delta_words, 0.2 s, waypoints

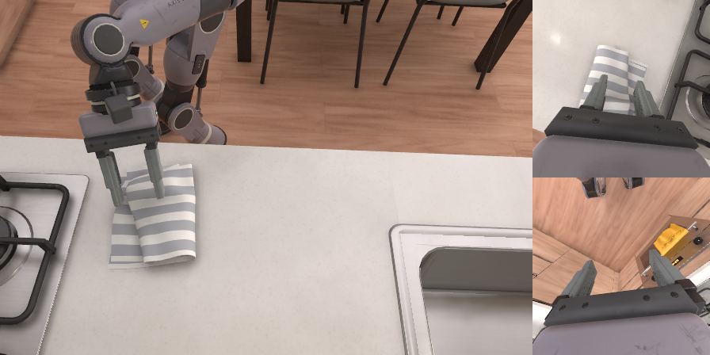R -545 367 854, 0 100 0, 69 0 -73, 94. L -167 523 290, 15 76 -63, -97 1 -23, 48. Camera 972, 3 85 52, 100 -3 0

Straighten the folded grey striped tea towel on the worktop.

R right 0 L left 3 down 21 near 7 ccw 2 tipright 1
